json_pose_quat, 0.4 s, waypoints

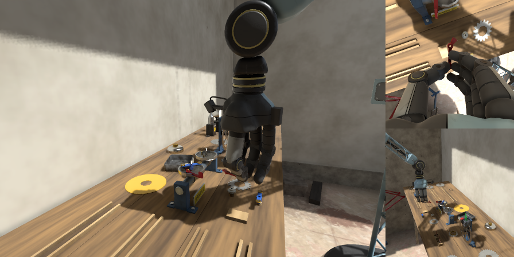R 692 -3 120, -7 -13 -99, -85 -52 12, 0, tips 0 -11 175, 30 5 176, 0 13 178, -30 3 176. Camera 897 352 303, -23 -95 -21, -97 24 -3
{"arm": {"position": [0.692, -0.003, 0.120], "rotation": [0.072, 0.871, -0.486, 0.002], "gripper": 0.000, "thumb": [0.000, -0.011, 0.175], "index": [0.030, 0.005, 0.176], "middle": [0.000, 0.013, 0.178], "ring": [-0.030, 0.003, 0.176]}}

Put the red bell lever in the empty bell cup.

{"arm": {"position": [0.698, -0.106, 0.148], "rotation": [0.072, 0.865, -0.496, -0.003], "thumb": [0.000, -0.003, 0.171], "middle": [0.000, 0.002, 0.174]}}
